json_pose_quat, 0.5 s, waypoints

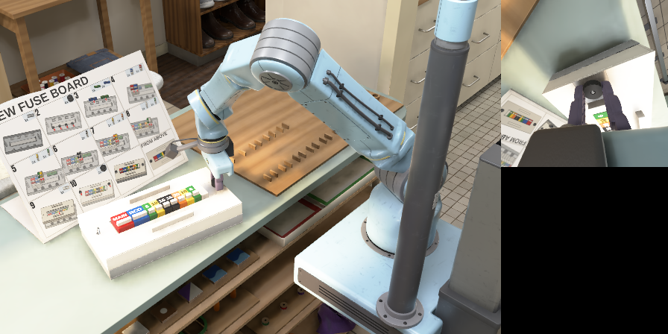R 434 196 77, 0 -1 -100, -90 43 0, 23. Base. Camera -423 960 948, 56 -58 -59, -72 -69 -1
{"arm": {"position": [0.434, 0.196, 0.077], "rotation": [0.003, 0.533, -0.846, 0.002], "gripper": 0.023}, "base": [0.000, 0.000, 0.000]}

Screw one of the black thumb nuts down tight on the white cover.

{"arm": {"position": [0.427, 0.189, 0.077], "rotation": [-0.006, 0.087, -0.996, 0.004], "gripper": 0.000}}
